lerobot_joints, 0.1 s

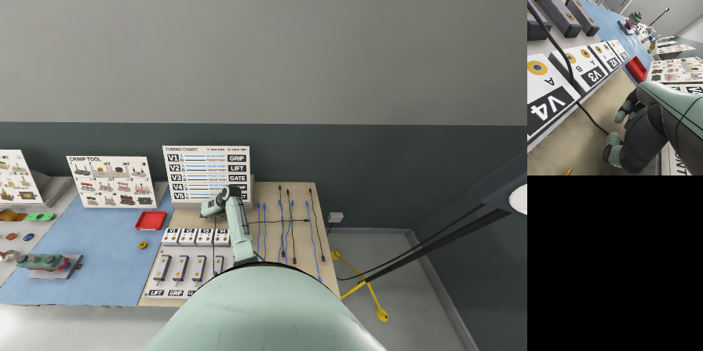R joints -16 19 75 36 -78 -87, 585 268 23, 20 3 -98, -12 99 1, 10, tips 22 36 129, 23 78 131, 8 53 89, -13 49 80. Torso joints 705. Base. Head 0 49. Camera 108 0 903, 66 0 -75, 0 -100 0
{"j1.pos": -16.1, "j2.pos": 19.1, "j3.pos": 74.5, "j4.pos": 35.8, "j5.pos": -77.9, "j6.pos": -87.3, "grip.pos": 9, "thumb_x.pos": 22.4, "thumb_y.pos": 36.1, "thumb_z.pos": 128.7, "index_x.pos": 23.2, "index_y.pos": 77.6, "index_z.pos": 130.7, "middle_x.pos": 8.3, "middle_y.pos": 52.5, "middle_z.pos": 89.1, "ring_x.pos": -13.3, "ring_y.pos": 48.5, "ring_z.pos": 79.7, "t1.pos": 705.0, "forward.pos": 0.0, "left.pos": 0.0, "turn_left.pos": 0.0, "pan.pos": 0.1, "tilt.pos": 48.8}

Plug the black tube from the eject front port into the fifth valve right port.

{"j1.pos": -16.9, "j2.pos": 18.2, "j3.pos": 80.0, "j4.pos": 33.9, "j5.pos": -81.6, "j6.pos": -81.3, "grip.pos": 9, "thumb_x.pos": 22.4, "thumb_y.pos": 35.9, "thumb_z.pos": 128.6, "index_x.pos": 23.1, "index_y.pos": 76.7, "index_z.pos": 130.7, "middle_x.pos": 8.3, "middle_y.pos": 52.6, "middle_z.pos": 89.3, "ring_x.pos": -13.3, "ring_y.pos": 48.5, "ring_z.pos": 79.9, "t1.pos": 705.0, "forward.pos": 0.2, "left.pos": 0.0, "turn_left.pos": 0.0, "pan.pos": 0.1, "tilt.pos": 48.8}
